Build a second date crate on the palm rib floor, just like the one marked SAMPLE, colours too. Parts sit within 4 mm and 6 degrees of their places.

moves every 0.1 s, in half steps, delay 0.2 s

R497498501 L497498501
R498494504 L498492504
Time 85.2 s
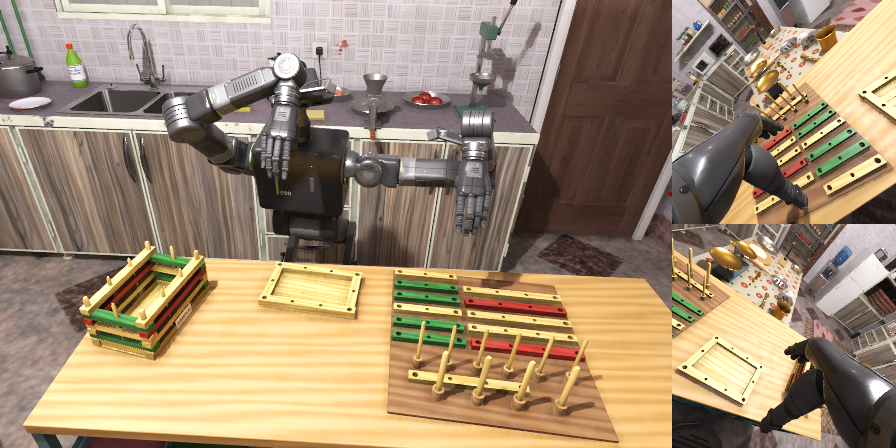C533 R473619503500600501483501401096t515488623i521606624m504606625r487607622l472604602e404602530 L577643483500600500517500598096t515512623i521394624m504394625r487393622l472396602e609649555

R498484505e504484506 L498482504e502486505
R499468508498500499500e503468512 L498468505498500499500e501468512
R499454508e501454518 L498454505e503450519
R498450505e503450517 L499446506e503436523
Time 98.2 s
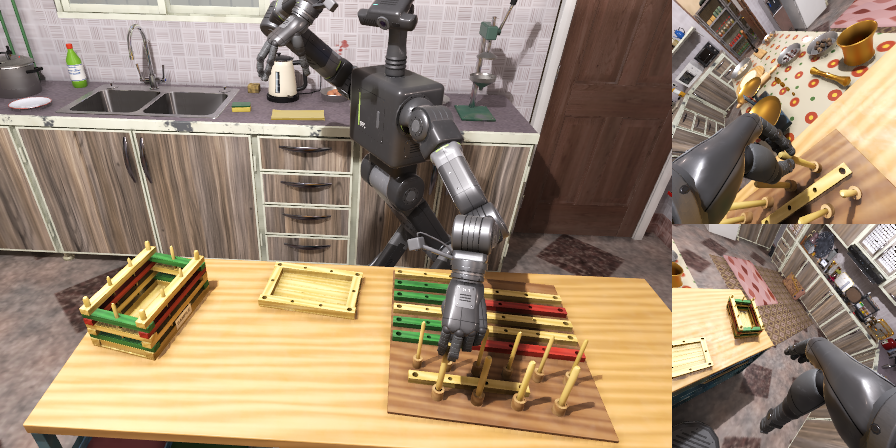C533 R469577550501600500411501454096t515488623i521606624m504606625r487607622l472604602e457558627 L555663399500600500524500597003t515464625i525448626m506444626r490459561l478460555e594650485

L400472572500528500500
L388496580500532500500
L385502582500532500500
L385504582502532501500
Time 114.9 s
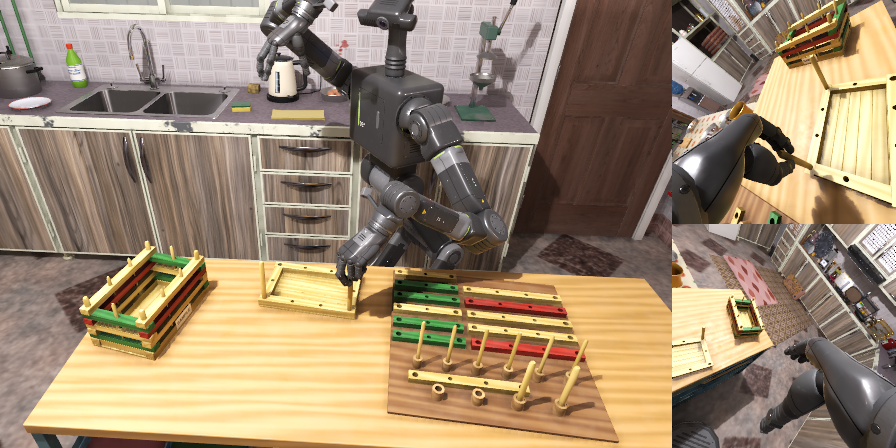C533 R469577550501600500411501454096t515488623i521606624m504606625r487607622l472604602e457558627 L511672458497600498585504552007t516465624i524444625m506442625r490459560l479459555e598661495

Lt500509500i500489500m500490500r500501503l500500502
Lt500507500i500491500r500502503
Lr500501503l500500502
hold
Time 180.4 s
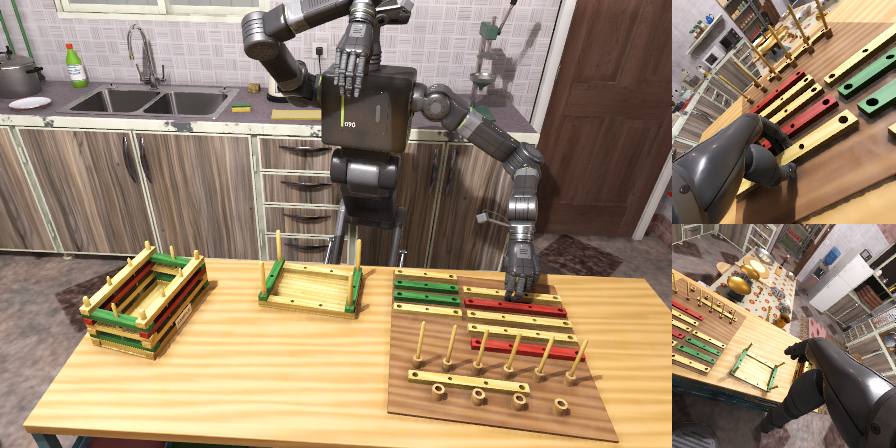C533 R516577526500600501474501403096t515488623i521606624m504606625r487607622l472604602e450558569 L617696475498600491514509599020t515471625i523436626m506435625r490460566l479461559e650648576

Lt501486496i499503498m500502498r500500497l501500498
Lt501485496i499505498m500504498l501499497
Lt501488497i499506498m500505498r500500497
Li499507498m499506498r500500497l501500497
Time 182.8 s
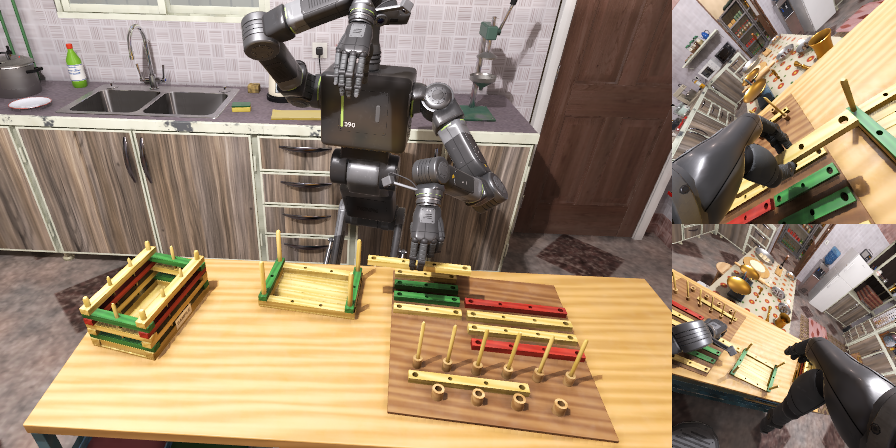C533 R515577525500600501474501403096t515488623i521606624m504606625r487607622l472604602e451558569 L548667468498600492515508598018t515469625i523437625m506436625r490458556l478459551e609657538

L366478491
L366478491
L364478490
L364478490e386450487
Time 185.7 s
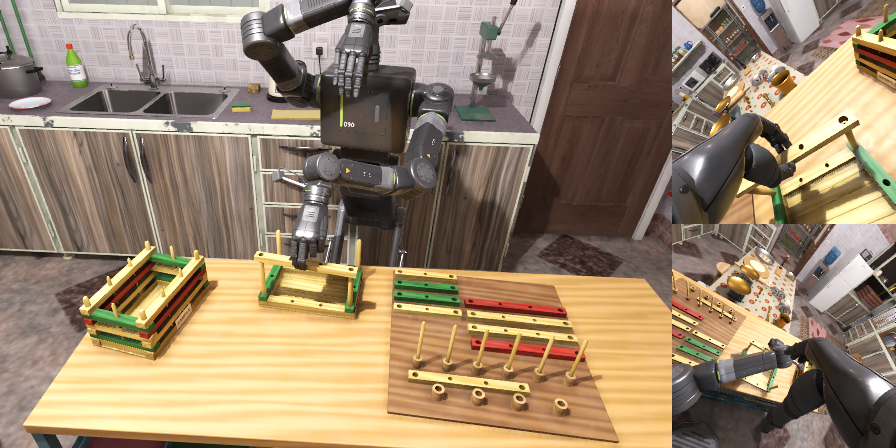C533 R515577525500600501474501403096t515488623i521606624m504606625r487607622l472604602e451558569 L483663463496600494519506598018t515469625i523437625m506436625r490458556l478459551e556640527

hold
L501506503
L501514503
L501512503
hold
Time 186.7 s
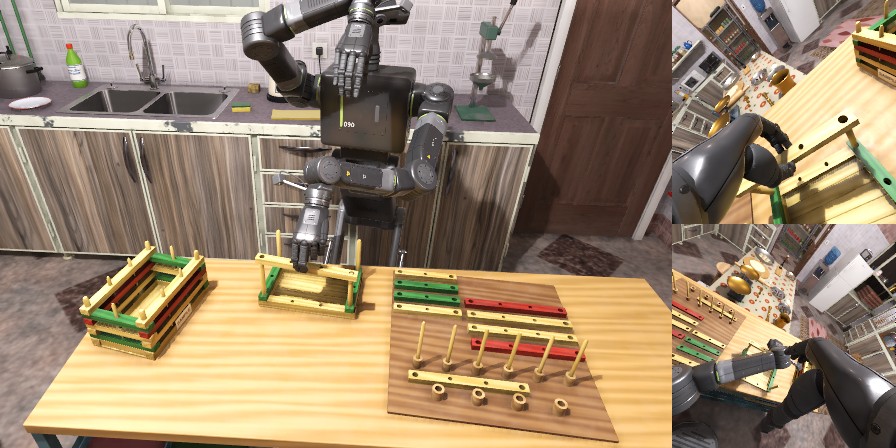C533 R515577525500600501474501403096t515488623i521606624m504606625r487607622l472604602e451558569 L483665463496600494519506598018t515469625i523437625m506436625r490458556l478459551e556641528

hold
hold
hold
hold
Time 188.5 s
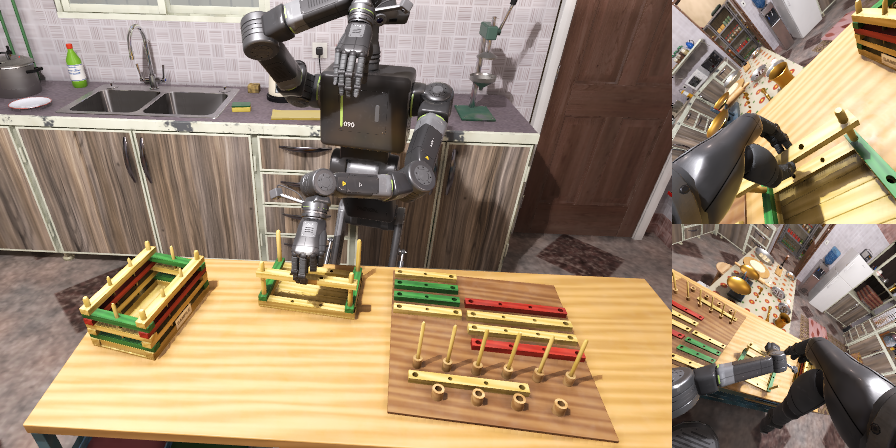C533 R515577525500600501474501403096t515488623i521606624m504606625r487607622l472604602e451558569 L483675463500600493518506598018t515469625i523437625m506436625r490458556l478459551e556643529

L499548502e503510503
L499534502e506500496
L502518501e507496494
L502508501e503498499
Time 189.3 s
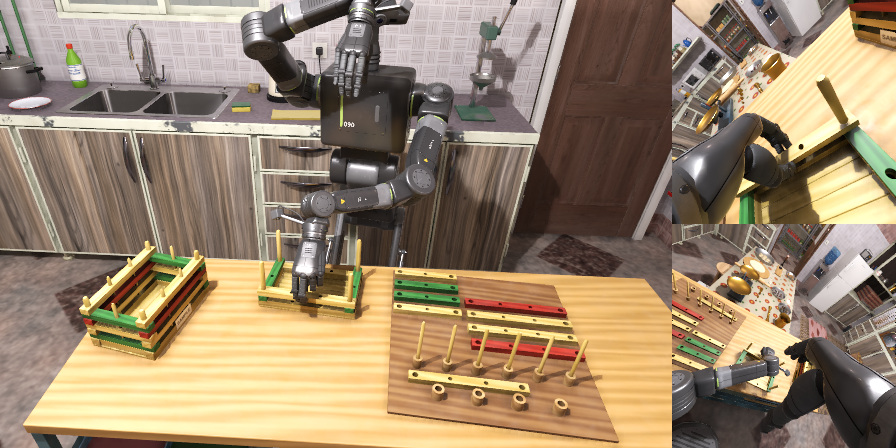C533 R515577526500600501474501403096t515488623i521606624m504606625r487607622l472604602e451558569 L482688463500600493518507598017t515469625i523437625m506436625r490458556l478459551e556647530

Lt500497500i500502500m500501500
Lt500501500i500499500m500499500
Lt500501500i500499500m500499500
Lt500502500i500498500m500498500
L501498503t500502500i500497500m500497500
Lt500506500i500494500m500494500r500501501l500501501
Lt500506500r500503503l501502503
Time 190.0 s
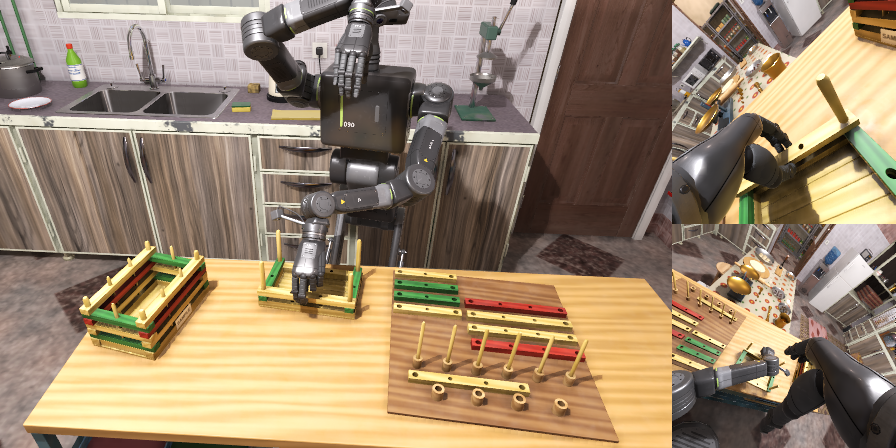C533 R515577525501600501474501403096t515488623i521606624m504606625r487607622l472604602e451558569 L483689463500600493518507598021t514471625i523435626m506435625r490458556l478459551e556647530

Lr500502506l501502505
hold
Lr500500503
Lr500500502l500500502
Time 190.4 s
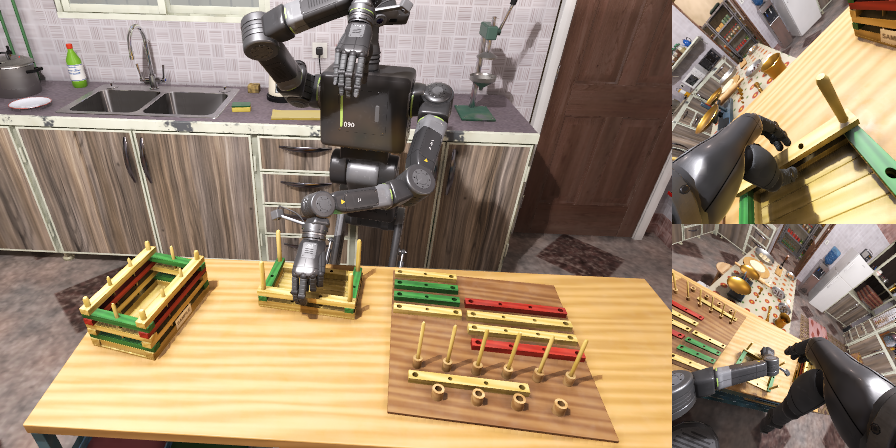C533 R515577525501600501474501403096t515488623i521606624m504606625r487607622l472604602e451558569 L483689463500600493518507598033t514477625i523429626m506429625r490460559l479461554e556647530

Lr500500502
Lr500500502l500500502
L501496503r500500502
L501484503r500500502l500500502
L501468503t501498499i500502499m500502500
L502442501
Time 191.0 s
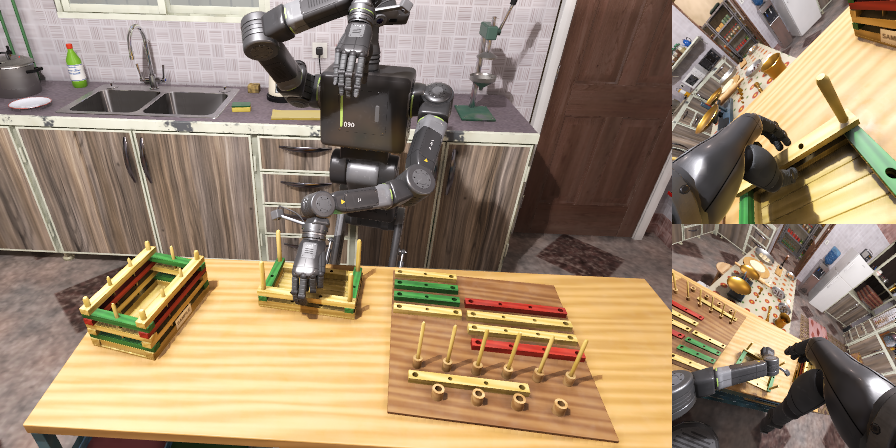C533 R515577525500600501474501403096t515488623i521606624m504606625r487607622l472604602e451558569 L483689463500600493518507598034t514478625i523429626m506429625r490460565l478461558e556647530

L505422502i500501500
L520394500
L540380498
L576394492e561466470
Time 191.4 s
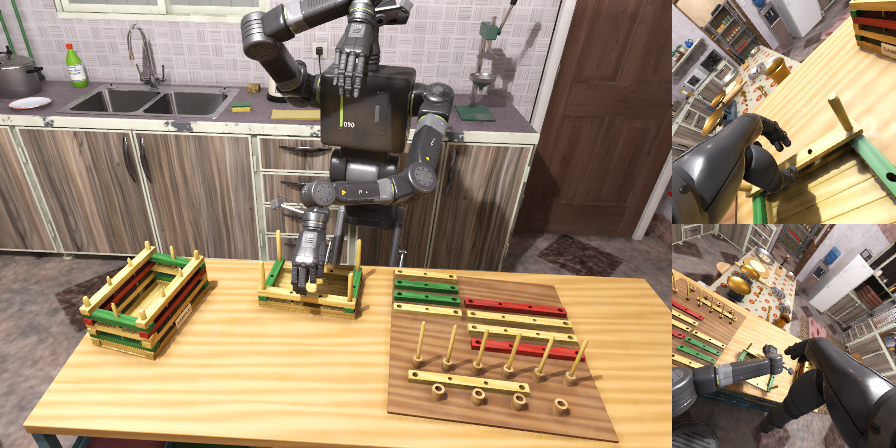C533 R515577525501600501474501403096t515488623i521606624m504606625r487607622l472604602e451558569 L483679463500600493518507598030t515476624i523431625m506431625r490460566l478461560e557644528

L608430489
L632474488500498500500
L640506490
L645530490
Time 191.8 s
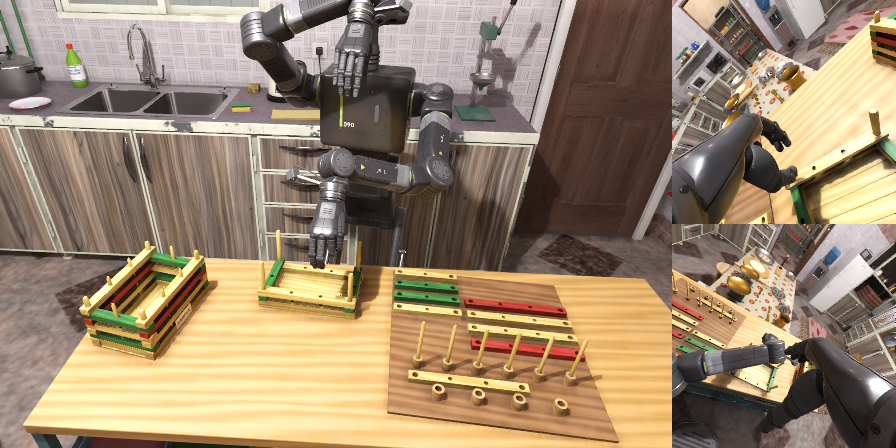C533 R515577526501600501474501403096t515488623i521606624m504606625r487607622l472604602e451558569 L496659461500600493518507598030t515476624i523431625m506431625r490460566l478461560e569638523

L642536491e625526525
L642538491500498500500
L637536491
L637538491
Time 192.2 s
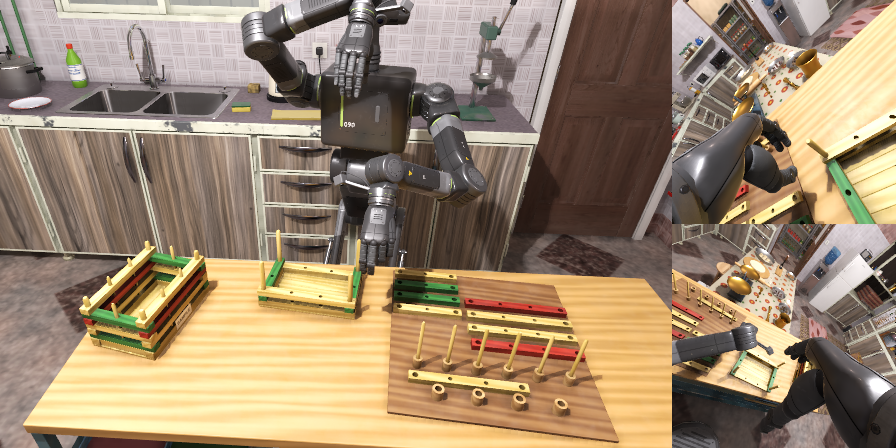C533 R516577525500600501474501403096t515488623i521606624m504606625r487607622l472604602e451558569 L525663459499600493517507598030t515476624i523431625m506431625r490460566l478461560e593644526

L635536492
L635538492500498500500
L633538491e590488553
L635538492
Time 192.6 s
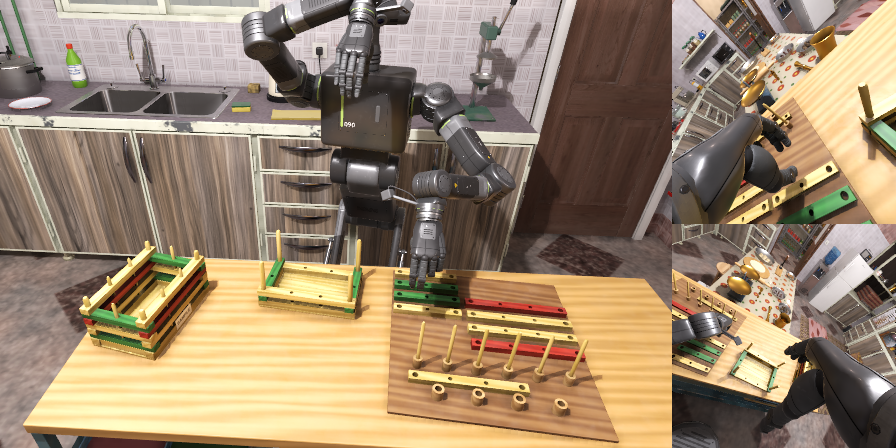C533 R516577525500600501474501403096t515488623i521606624m504606625r487607622l472604602e451558569 L554671456499600492516508598030t515476624i523431625m506431625r490460566l478461560e615647535

L635534492
L637534491497498501500
L635532492
L628532493
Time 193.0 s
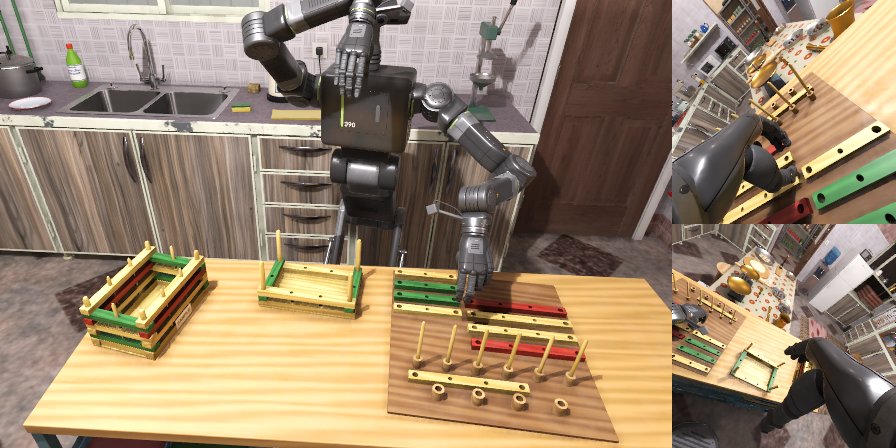C533 R516577525500600501474501403096t515488623i521606624m504606625r487607622l472604602e451558569 L581679454499600493515508599030t515476624i523431625m506431625r490460566l478461560e632644545

L614528494
L583522495
L552512497
L520504500
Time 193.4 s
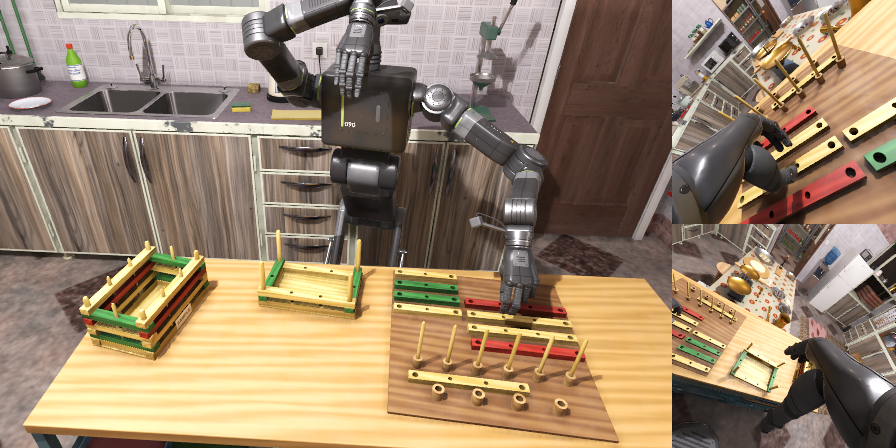C533 R516577525500600501474501403096t515488623i521606624m504606625r487607622l472604602e451558569 L607686452498600491515509599030t515476624i523431625m506431625r490460566l478461560e641640553

hold
hold
hold
hold
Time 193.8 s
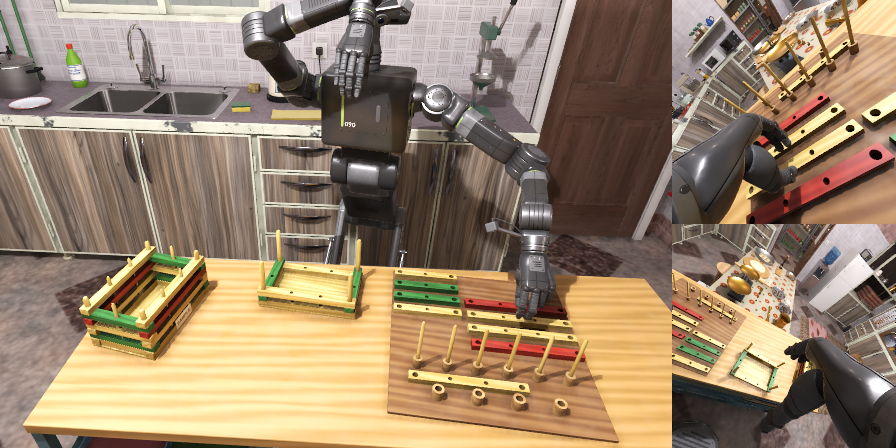C533 R515577525500600501474501403096t515488623i521606624m504606625r487607622l472604602e450558569 L614688452498600491515509599030t515476624i523431625m506431625r490460566l478461560e643640555

hold
hold
L495496502
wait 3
L498518504
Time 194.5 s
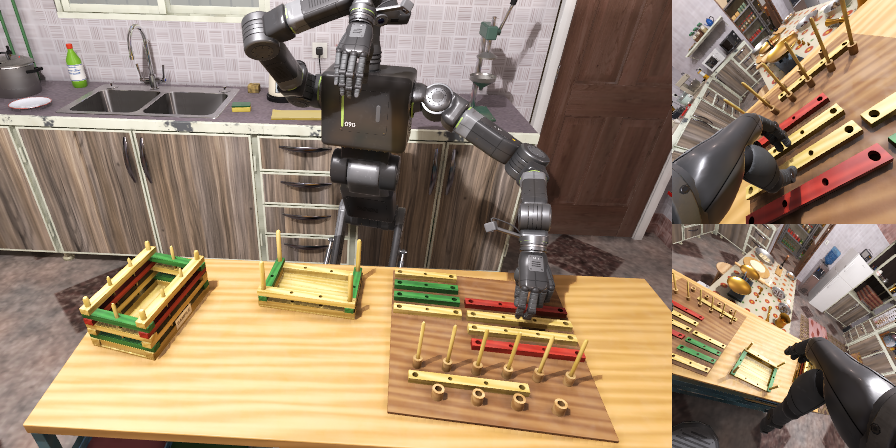C533 R516577525500600501474501403096t515488623i521606624m504606625r487607622l472604602e451558569 L614688452498600491515509599030t515476624i523431625m506431625r490460566l478461560e643640555

L498538504500498500500
L498542504
L498528499
hold
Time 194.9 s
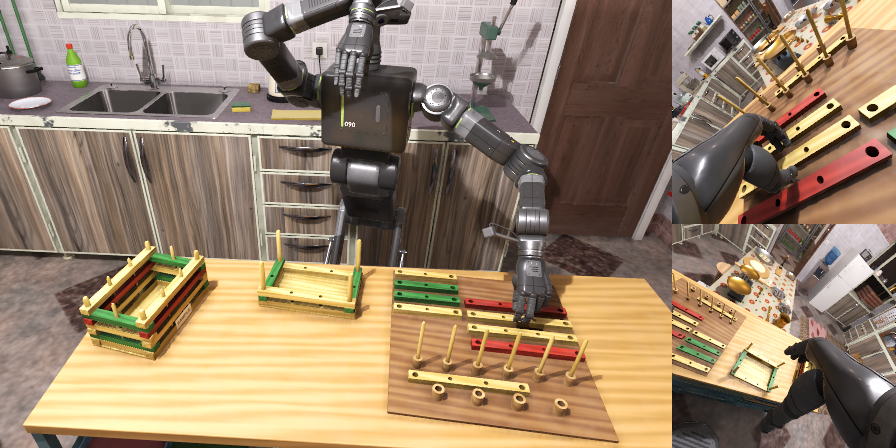C533 R516577525500600501474501403096t515488623i521606624m504606625r487607622l472604602e451558569 L614693452499600492514509599030t515476624i523431625m506431625r490460566l478461560e642641555

L499502502
hold
Lt500497500i500505500m500504500
hold
Lt500497500i500505500m500505500
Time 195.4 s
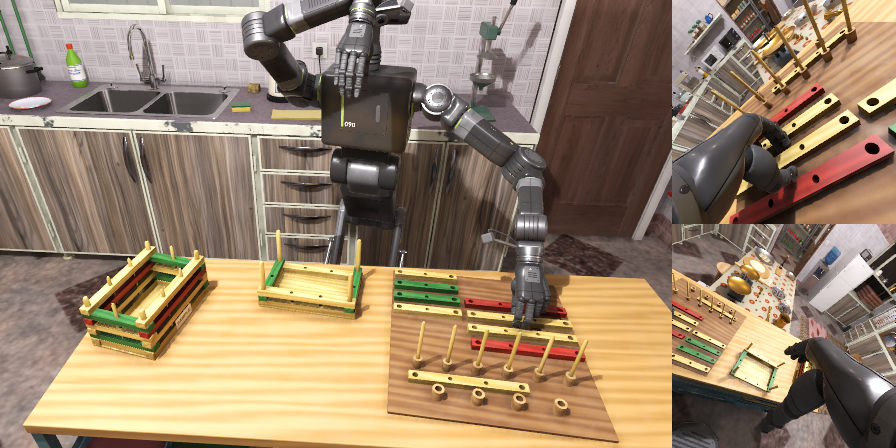C533 R516577525500600501474501403096t515488623i521606624m504606625r487607622l472604602e451558569 L614696452498600491514509599030t515476624i523431625m506431625r490460566l478461560e641643555

Lt500497500i500505500m500505500
Lt500497500i500505500m500505500
Lt500500501i500506500m500505500
Lt500497499i500502499m500501499
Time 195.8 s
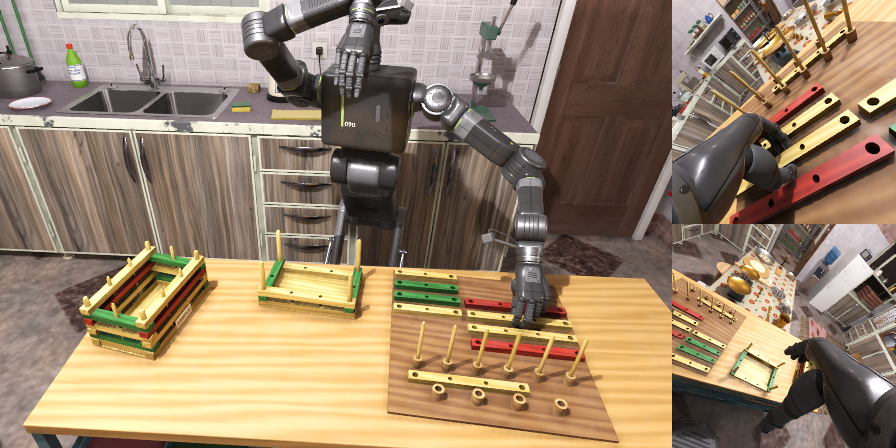C533 R516577525500600501474501403096t515488623i521606624m504606625r487607622l472604602e451558569 L614696452498600491514509599021t515473624i523437626m506437625r490460566l478461560e641643555

Lt501492498i500502499m500501499r500499498l501500498
Lt501487496i499503498m500503498r500500497
Li499505498r500500497l501499497
Li499507498m500506498r500500497
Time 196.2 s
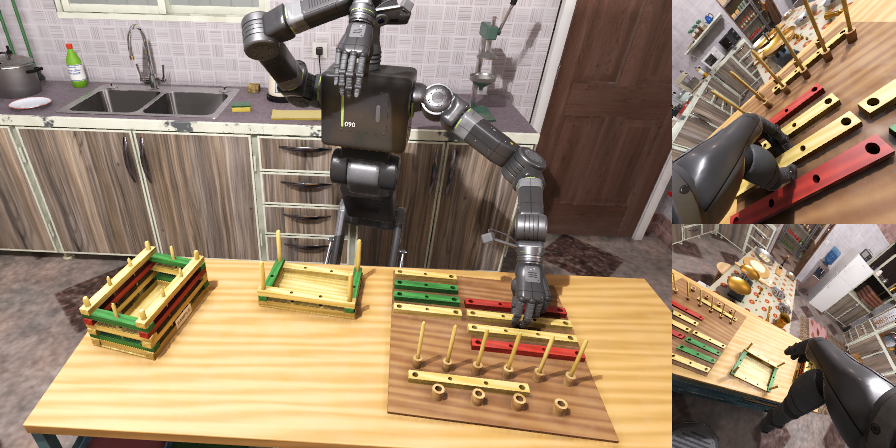C533 R516577525500600501474501403096t515488623i521606624m504606625r487607622l472604602e451558569 L614696452498600491514509599019t515473624i524439626m506438625r490460565l478461559e641643555

L497492503t501490498r500500497l501500498
L496466505r500500497l500500498
L491434505t501489497r500500497l500500498
L471406511
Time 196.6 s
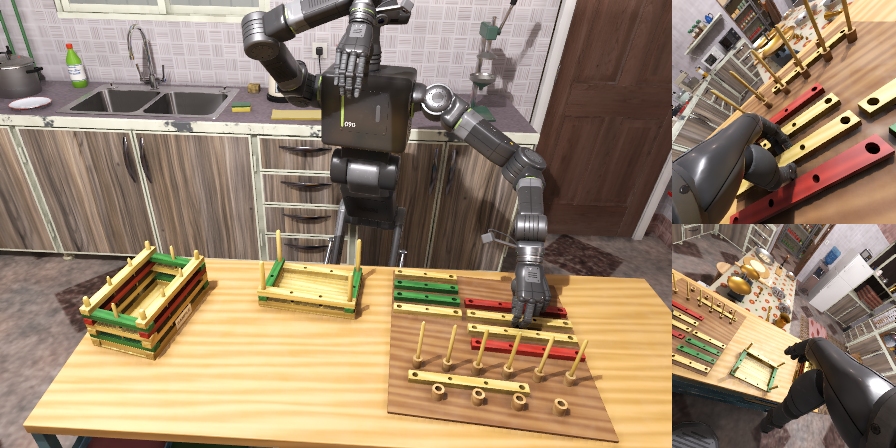C533 R516577525500600501474501403096t515488623i521606624m504606625r487607622l472604602e451558569 L614696452498600492514509599018t515471624i524439625m506438625r490460562l479460556e641643555

L442394522t501488497i499505498r500499497l500499498
L411410533500502500500e502478490
L388438540
L375464545r500499499l500499498
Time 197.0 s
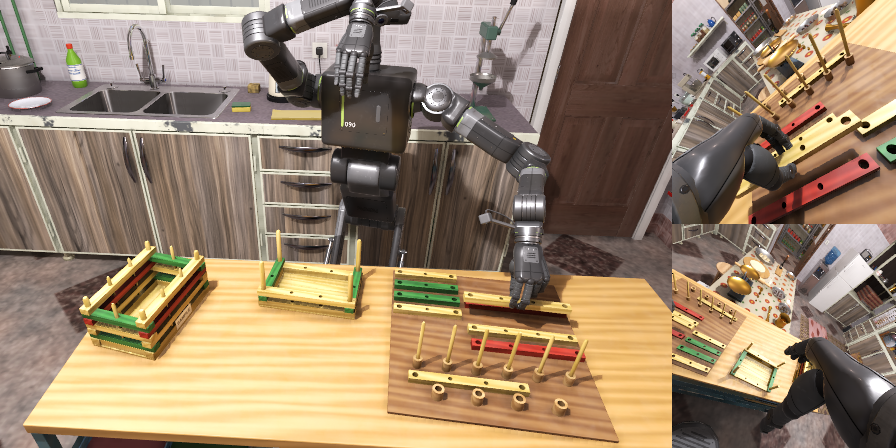C533 R516577525500600501474501403096t515488623i521606624m504606625r487607622l472604602e450558569 L608680454499600491514509599017t515472624i524439625m507439625r490460559l479460554e643638554

L370472547
L372474546503502499500
L371474550r499499499
L371474550500502500500
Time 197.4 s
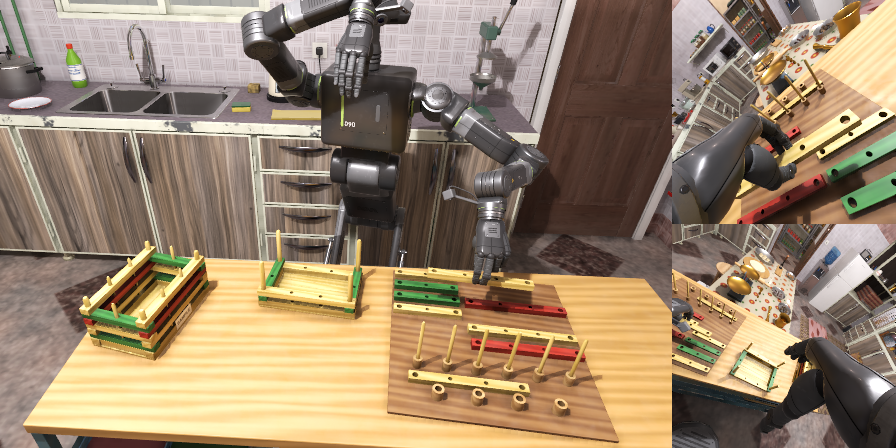C533 R515577525500600501474501403096t515488623i521606624m504606625r487607622l472604602e450558569 L585671462498600491514509599018t515471624i524439625m507439625r490458557l478459551e639639550

L368474551
L369474549500502500500e420518449
L369474549e410512447
L372474548
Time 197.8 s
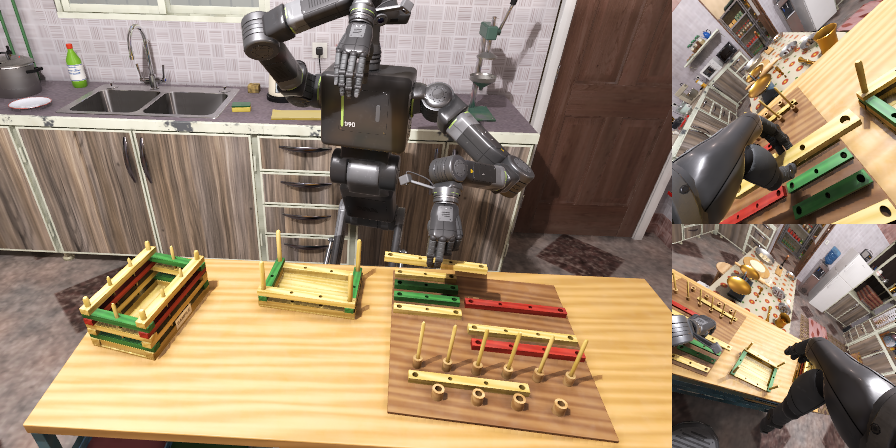C533 R516577525500600501474501403096t515488623i521606624m504606625r487607622l472604602e451558569 L559666472499600491516509598018t515471624i524439625m507439625r490458556l478458551e626645541

L371474550
L373474549500502500500
L373474549
L372474548500502500500e381488473
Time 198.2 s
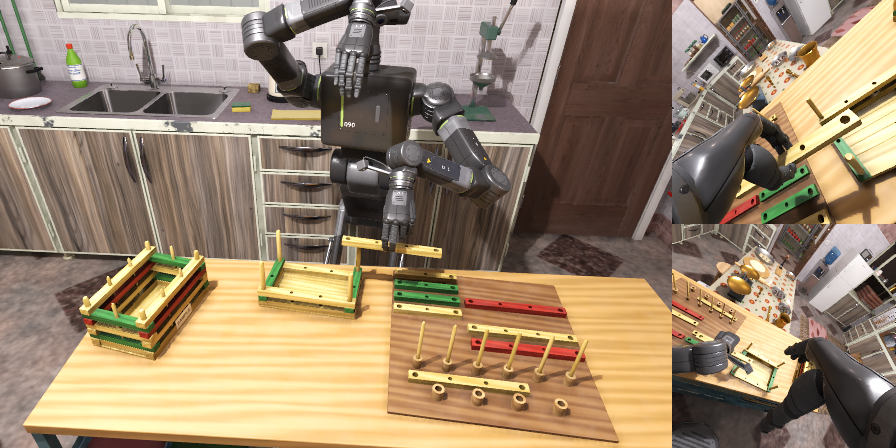C533 R515577525500600501474501403096t515488623i521606624m504606625r487607622l472604602e451558569 L533661481499600492516509598018t515471624i524439625m507439625r490458556l478458551e606648531

L372474548e380480480
L372480548500502500500e390464482
L384492545e412444481
L423516531500502500500e450452484
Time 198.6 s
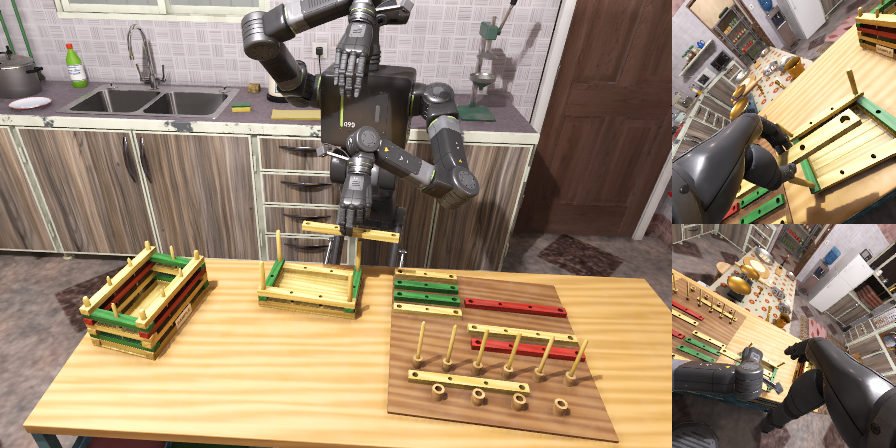C533 R515577525500600501474501403096t515488623i521606624m504606625r487607622l472604602e451558569 L507657491499600492517508598018t515471624i524439625m507439625r490458556l478458551e582646526

L462534516e486476492
L491530505e503496497
hold
hold
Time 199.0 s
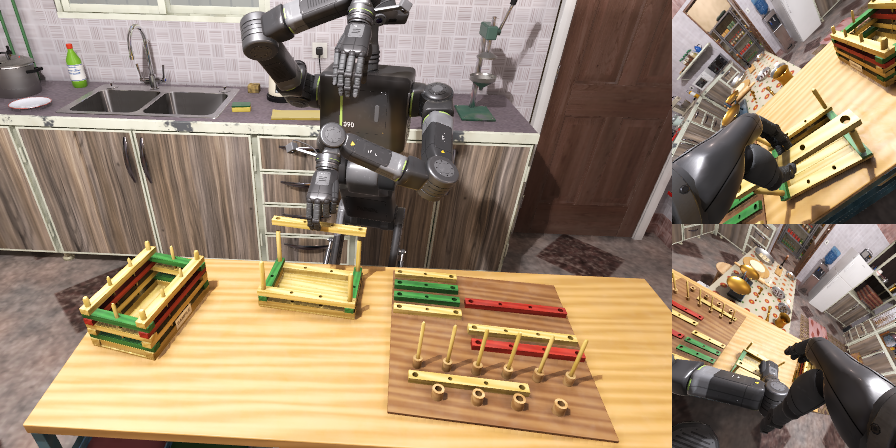C533 R515577525501600501474501403096t515488623i521606624m504606625r487607622l472604602e451558569 L489659497499600492518508598018t515471624i524439625m507439625r490458556l478458551e570638523

hold
hold
hold
hold
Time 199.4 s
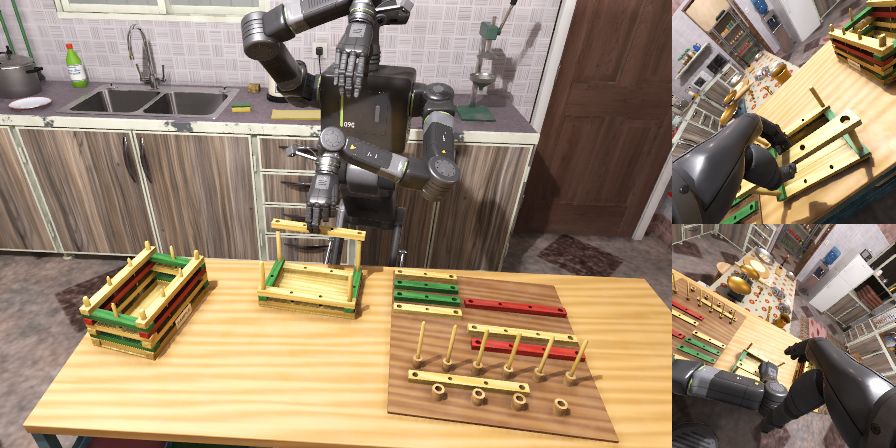C533 R515577525500600501474501403096t515488623i521606624m504606625r487607622l472604602e451558569 L489661497499600492518508598018t515471624i524439625m507439625r490458556l478458551e571638523

L502498501
L504498502
hold
L501498503
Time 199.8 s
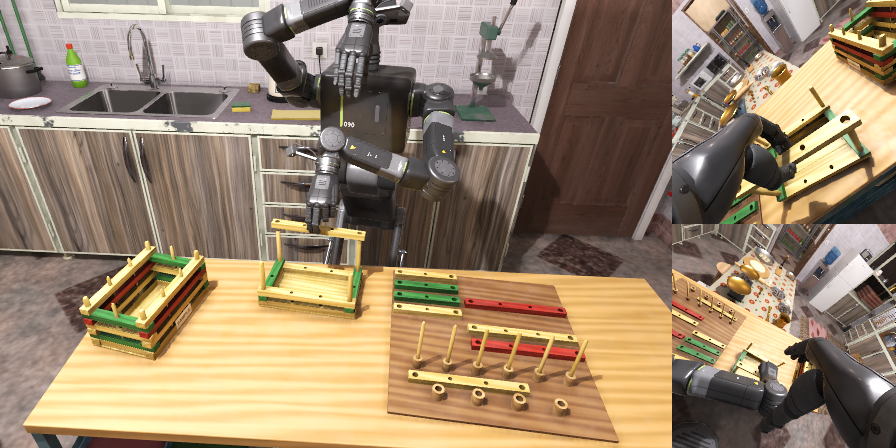C533 R515577525500600501474501403096t515488623i521606624m504606625r487607622l472604602e451558569 L489661497499600492518508598018t515471624i524439625m507439625r490458556l478458551e571638523

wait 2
L497502503503500497500
L497506503505500493500
L497508501
L499506502
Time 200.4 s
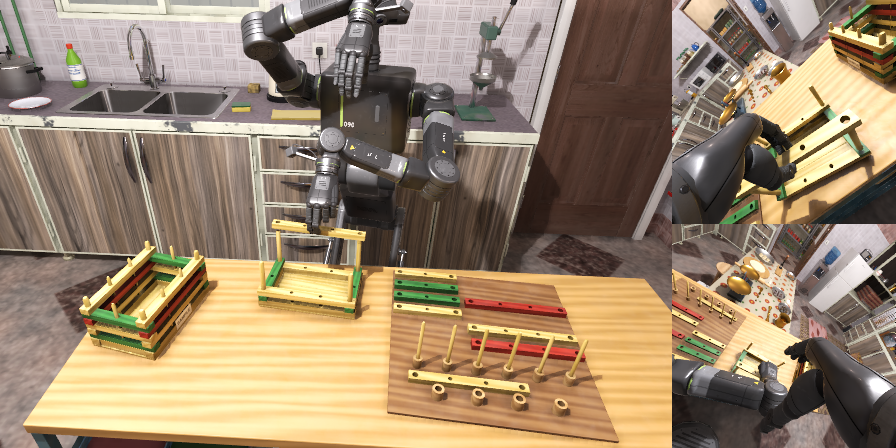C533 R515577525500600501474501403096t515488623i521606624m504606625r487607622l472604602e451558569 L489661497500600494519506598018t515471624i524439625m507439625r490458556l478458551e571638523

hold
hold
hold
L501498503
L501500503498498499500
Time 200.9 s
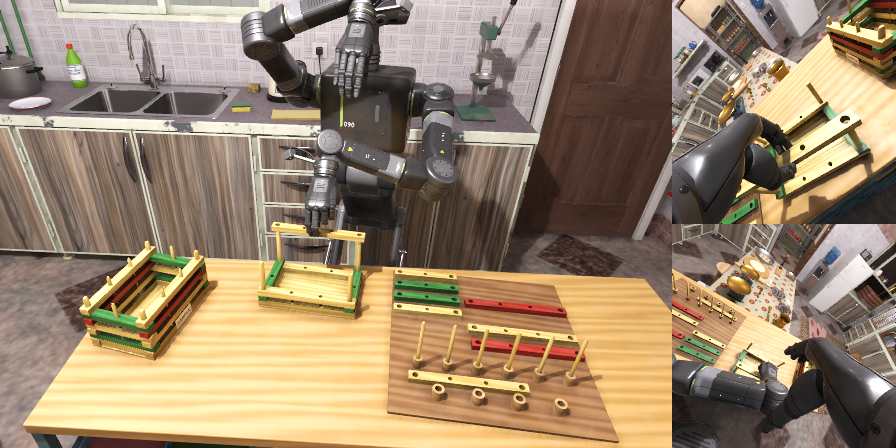C533 R515577525500600501474501403096t515488623i521606624m504606625r487607622l472604602e451558569 L489663497501600494519505598018t515471624i524439625m507439625r490458556l478458551e570638523

L502506501
L502510501
L502508501
hold
hold
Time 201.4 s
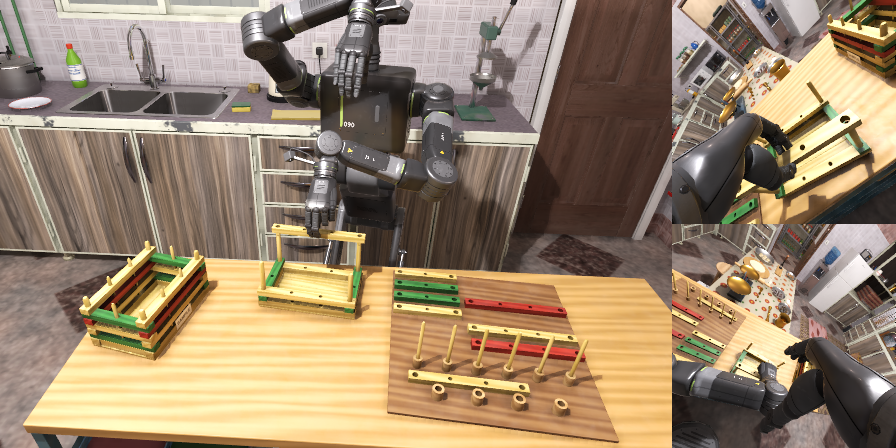C533 R515577525500600501474501403096t515488623i521606624m504606625r487607622l472604602e451558569 L489664497502600494518506598018t515471624i524439625m507439625r490458556l478458551e570639523

L499498502t502488497i499505499r500499500
hold
L499506502
L499522502
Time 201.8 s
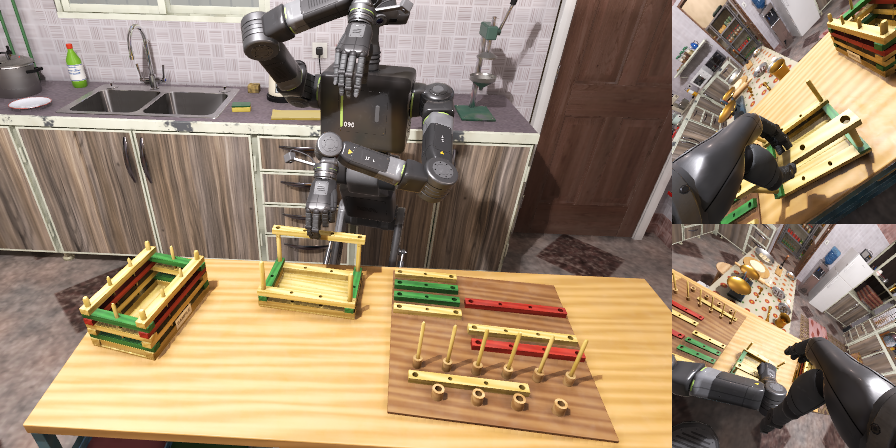C533 R515577525500600501474501403096t515488623i521606624m504606625r487607622l472604602e451558569 L489665497502600494518506598018t516471624i524439625m507439625r490457556l478458551e570639523

L499540502500502500500
L499548502
L499556502
L499560502e505522509
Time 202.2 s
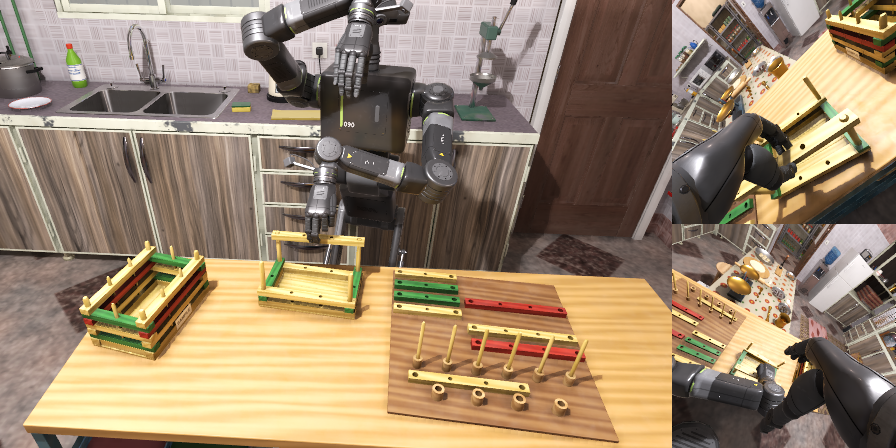C533 R515577525500600501474501403096t515488623i521606624m504606625r487607622l472604602e451558569 L489669497502600494518506598018t516471624i523438626m507439625r490457556l478458551e570641524

L501560503
L502552501
L501542503
L499526502
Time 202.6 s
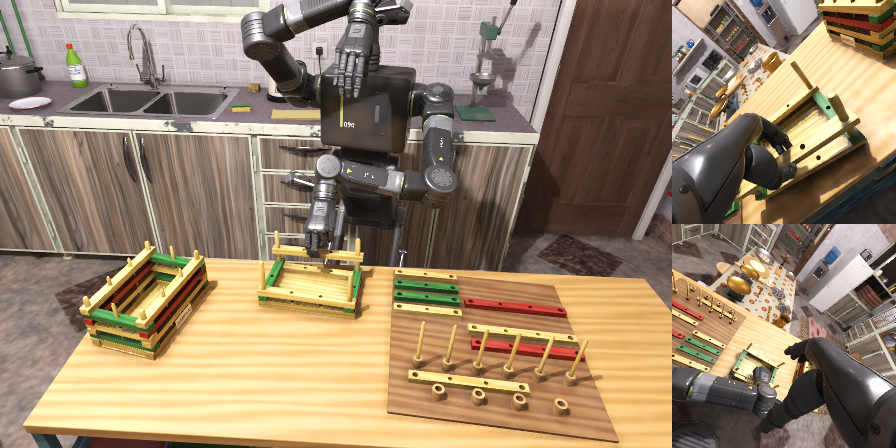C533 R515577525500600501474501403096t515488623i521606624m504606625r487607622l472604602e451558569 L489681497502600494519506598018t516471624i523438626m507439625r490457556l478458551e572646526

L501514503
hold
hold
hold
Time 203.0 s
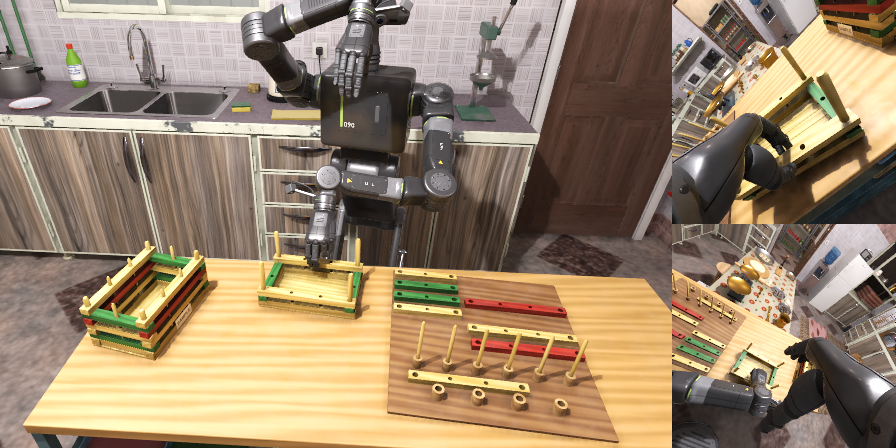C533 R515577525500600501474501403096t515488623i521606624m504606625r487607622l472604602e451558569 L489688497502600494519506598018t516471624i523438626m507439625r490457556l478458551e572649528

L501500503
L501498503500502500500
Lt500491498i500504499m499504498
Lt500497500i500501500m500502500
Lt500501500i500499500m500499500
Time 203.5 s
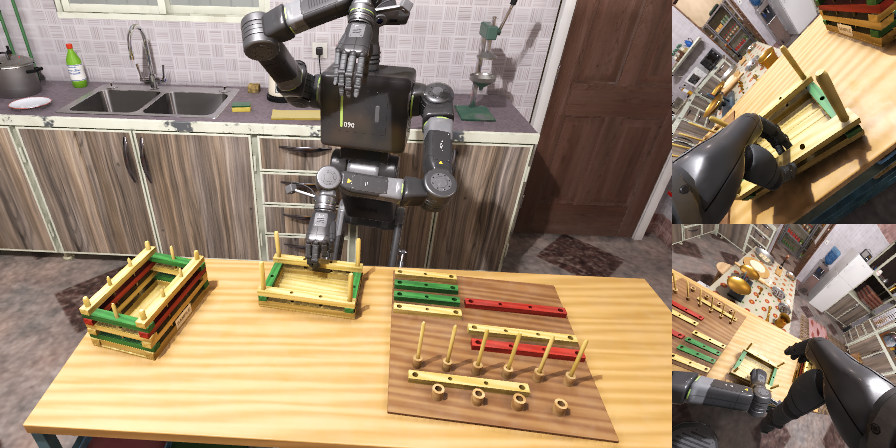C533 R515577525500600501474501403096t515488623i521606624m504606625r487607622l472604602e451558569 L489688497502600494519506598017t516471624i523438626m507439625r490457556l478458551e572649528

Lt500501500i500499500
Lt500502500i500498500m500498500
Lt500502500i500497500m500497500
Lt500505500i500493500m500493500r500501501l500501501
Li500493500m500493500r500500503
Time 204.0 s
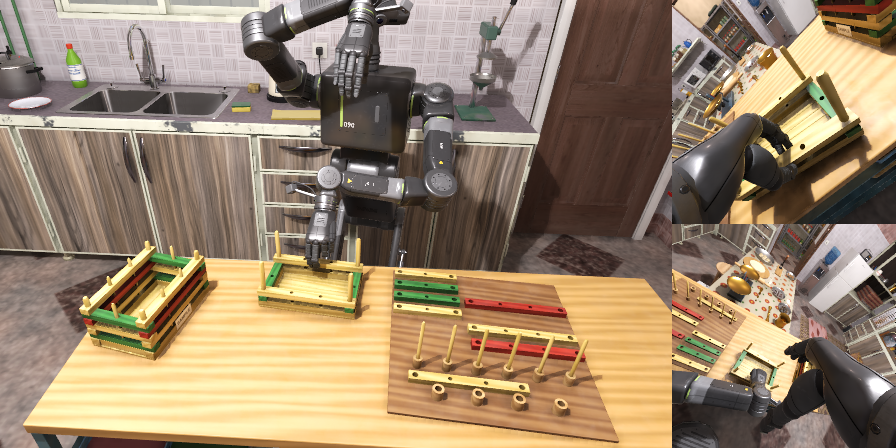C533 R515577525500600501474501403096t515488623i521606624m504606625r487607622l472604602e451558569 L489688497502600494520506598021t516473624i524437626m506437626r490457556l478458551e573649528

Lt499502500r500501504l501502505
Lr500501503l501501504
Lt499500500r500503504
Lr500502504l500500502
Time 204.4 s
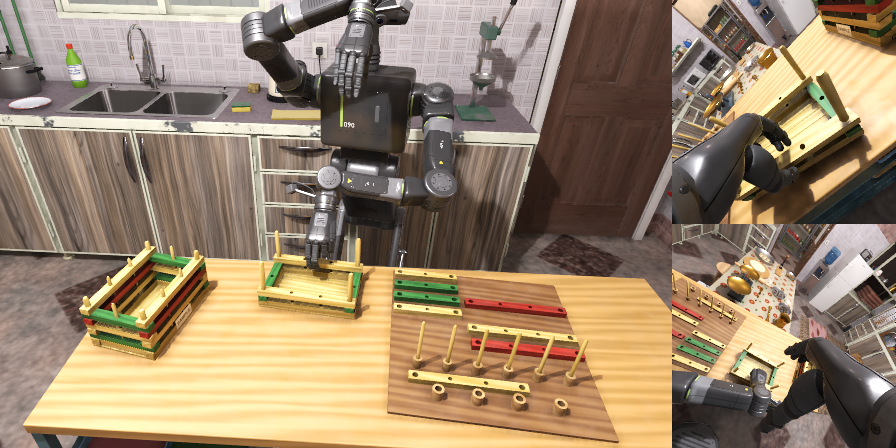C533 R515577525500600501474501403096t515488623i521606624m504606625r487607622l472604602e451558569 L489688497502600494520506598033t516478624i524429626m506430626r490457559l478460553e573649528

hold
L501486503r500500502l500500502
L501470503t500499500i500502500m500501500r500500503l501500503
L502446501t500495499i500504499m500503499r500500501l501500502
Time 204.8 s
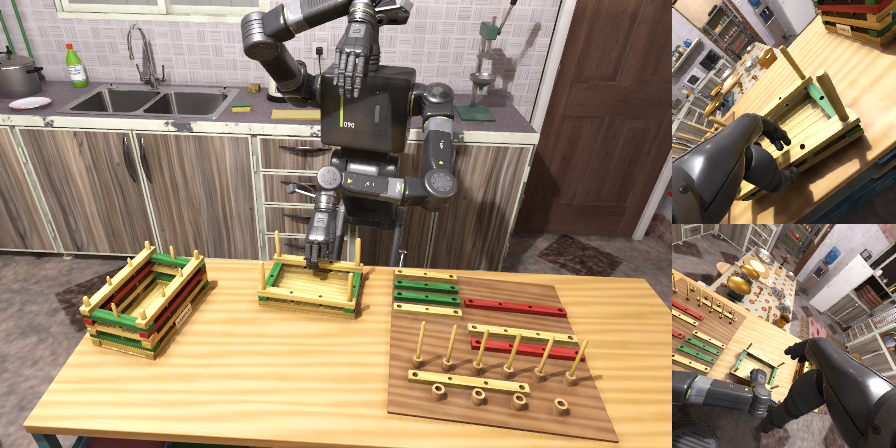C533 R515577525500600501474501403096t515488623i521606624m504606625r487607622l472604602e451558569 L489688497502600494520506598034t515478624i524429626m506429626r490460564l478461557e573649528

L504428502t500498500i500502500m500501500r500500501l501500502
L515404496e503452477
L533388484i500499500
L564396465501498498500
